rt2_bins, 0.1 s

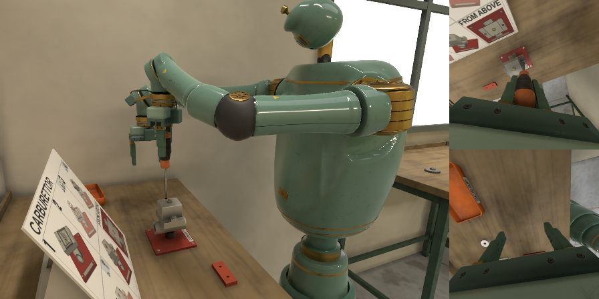R 533 -262 157, 0 0 -100, -98 -18 0, 80. L 491 -36 244, 0 0 -100, -44 -90 0, 29. Base. Camera 549 777 444, -26 -94 -23, -97 26 3

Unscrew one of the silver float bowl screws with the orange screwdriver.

0 128 128 128 128 128 128 70 128 128 128 128 128 84 255 128 128 128
